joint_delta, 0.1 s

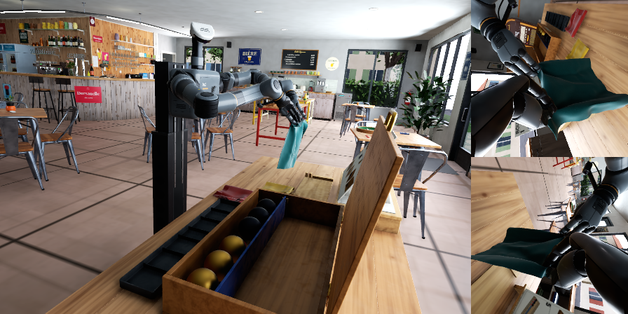R joints 58 51 -53 120 58 -55 -25, 586 10 295, 62 0 -79, -3 100 -3, 0, tips 13 47 119, 24 54 124, 6 58 125, -13 51 121. L joints 70 89 -71 127 83 -30 -37, 589 169 295, 62 6 -79, -8 100 2, 0, tips 16 -51 118, 24 -54 124, 6 -54 123, -13 -51 121. Torso joints 681. Base. Camera 848 -1445 495, -34 90 -26, 93 37 6

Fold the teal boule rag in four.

R509497503477541502469500t508523487i499482491m500489495r500500500 L495479497493402473639500t505481489i499517491m500507496r500499500 B500500500
